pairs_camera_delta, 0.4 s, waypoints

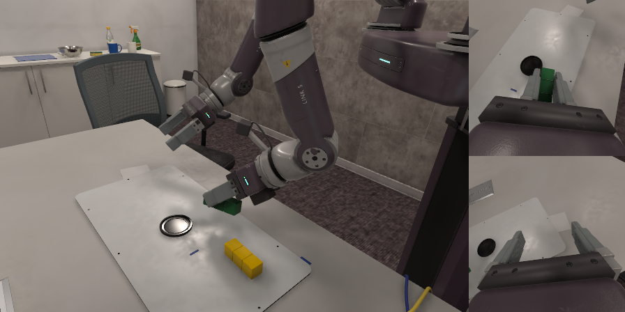R -165 -51 761, -78 63 -3, -37 -42 83, 94. L -35 79 596, -74 42 53, 51 -15 85, 28. Camera 1132, 3 -90 -44

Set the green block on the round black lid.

R: position x=+0 y=+0 z=+0 | L: position x=-58 y=+10 z=-13 rotation rx=+4.2 ry=-21.7 rz=-11.2 grip=-10
